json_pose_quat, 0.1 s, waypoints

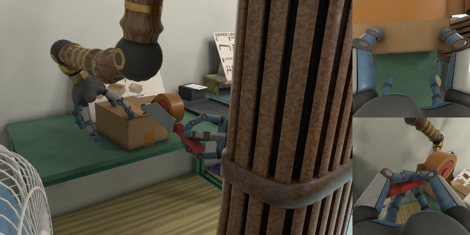R 230 37 929, 53 83 15, 81 -44 -39, 18, tips 0 -17 175, 13 -2 174, -14 20 175, -26 5 176. L 561 150 906, -3 -44 -90, -75 -59 31, 190, tips 0 105 179, 105 0 179, 0 -105 179, -105 0 179. Base. Camera -439 622 1296, 73 -59 -33, -63 -78 1
{"right": {"position": [0.230, 0.037, 0.929], "rotation": [0.493, -0.621, -0.192, -0.578], "gripper": 0.018, "thumb": [0.000, -0.017, 0.175], "index": [0.013, -0.002, 0.174], "middle": [-0.014, 0.020, 0.175], "ring": [-0.026, 0.005, 0.176]}, "left": {"position": [0.561, 0.150, 0.906], "rotation": [0.211, 0.887, -0.404, 0.080], "gripper": 0.190, "thumb": [0.000, 0.105, 0.179], "index": [0.105, 0.000, 0.179], "middle": [0.000, -0.105, 0.179], "ring": [-0.105, 0.000, 0.179]}, "base": [0.000, 0.000, 0.000]}

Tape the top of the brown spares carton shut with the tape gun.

{"right": {"position": [0.230, 0.037, 0.930], "rotation": [0.492, -0.618, -0.195, -0.581], "gripper": 0.003, "thumb": [-0.004, 0.003, 0.162], "index": [-0.004, 0.016, 0.161], "middle": [0.016, -0.006, 0.157], "ring": [0.005, -0.017, 0.157]}, "left": {"position": [0.558, 0.150, 0.899], "rotation": [0.194, 0.888, -0.411, 0.071], "gripper": 0.176, "thumb": [0.000, 0.095, 0.182], "index": [0.096, -0.001, 0.182], "middle": [0.000, -0.105, 0.178], "ring": [-0.105, 0.000, 0.178]}}
